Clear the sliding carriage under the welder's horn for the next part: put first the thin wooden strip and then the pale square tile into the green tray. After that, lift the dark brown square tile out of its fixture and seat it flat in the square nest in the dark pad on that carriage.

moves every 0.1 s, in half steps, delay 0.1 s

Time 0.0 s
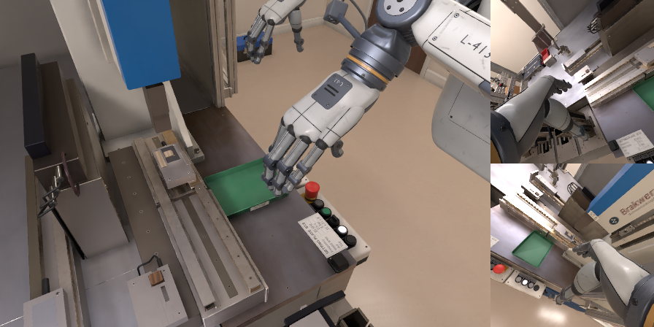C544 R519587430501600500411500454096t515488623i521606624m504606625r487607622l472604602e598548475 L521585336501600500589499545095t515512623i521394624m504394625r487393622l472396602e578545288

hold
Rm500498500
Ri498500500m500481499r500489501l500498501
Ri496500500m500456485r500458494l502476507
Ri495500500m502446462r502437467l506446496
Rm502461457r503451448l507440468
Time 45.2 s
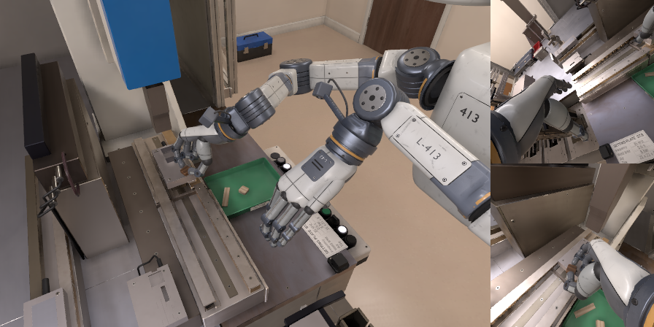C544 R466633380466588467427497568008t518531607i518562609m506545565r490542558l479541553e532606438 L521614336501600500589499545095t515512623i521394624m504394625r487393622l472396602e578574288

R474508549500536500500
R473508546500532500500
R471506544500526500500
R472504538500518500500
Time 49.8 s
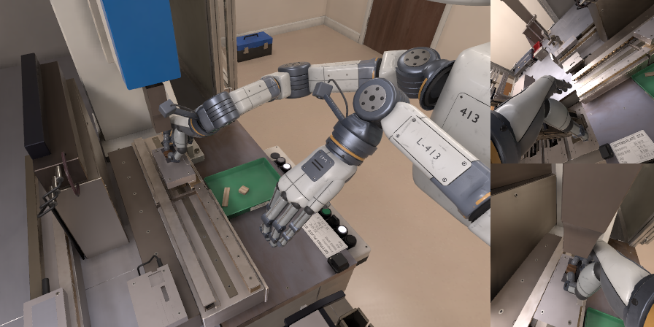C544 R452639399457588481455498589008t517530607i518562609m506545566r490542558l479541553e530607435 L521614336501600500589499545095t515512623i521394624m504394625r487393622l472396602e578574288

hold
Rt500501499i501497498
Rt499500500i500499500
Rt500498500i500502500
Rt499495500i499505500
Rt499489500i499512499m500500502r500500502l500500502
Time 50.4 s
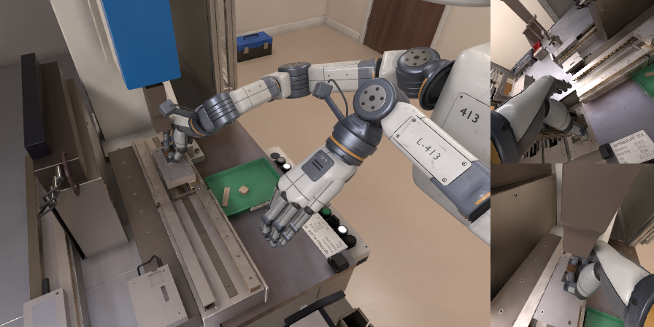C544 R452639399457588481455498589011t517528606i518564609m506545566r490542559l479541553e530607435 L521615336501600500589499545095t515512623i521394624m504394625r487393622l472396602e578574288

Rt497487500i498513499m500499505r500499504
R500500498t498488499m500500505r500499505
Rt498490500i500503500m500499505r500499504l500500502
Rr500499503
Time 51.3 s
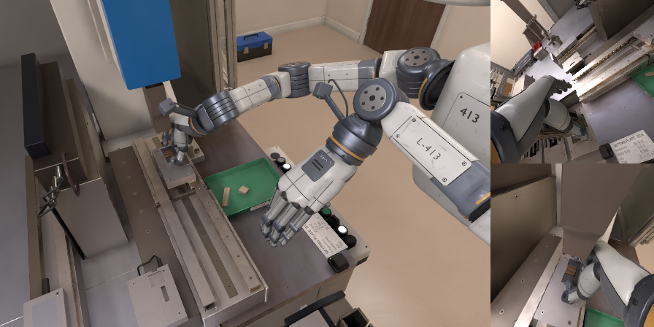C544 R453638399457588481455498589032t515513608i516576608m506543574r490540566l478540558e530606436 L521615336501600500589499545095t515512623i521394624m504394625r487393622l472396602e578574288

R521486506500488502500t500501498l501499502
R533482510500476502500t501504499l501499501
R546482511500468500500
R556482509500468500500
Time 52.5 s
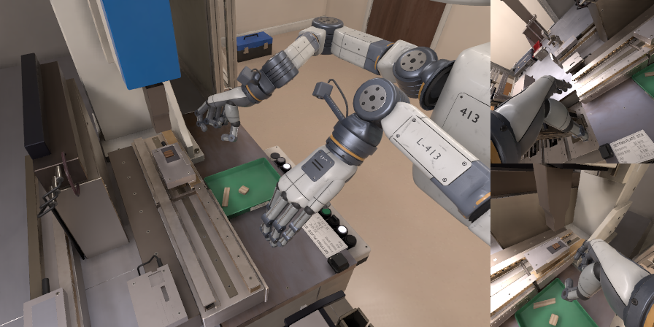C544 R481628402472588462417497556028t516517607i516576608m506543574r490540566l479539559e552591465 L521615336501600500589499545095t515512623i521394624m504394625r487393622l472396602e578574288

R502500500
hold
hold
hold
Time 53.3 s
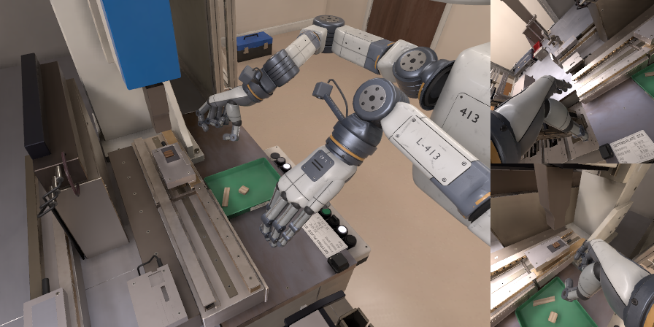C544 R482627403473588462416498555028t516517607i516576608m506543574r490540566l479539559e553590465 L521615336501600500589499545095t515512623i521394624m504394625r487393622l472396602e578574288

done
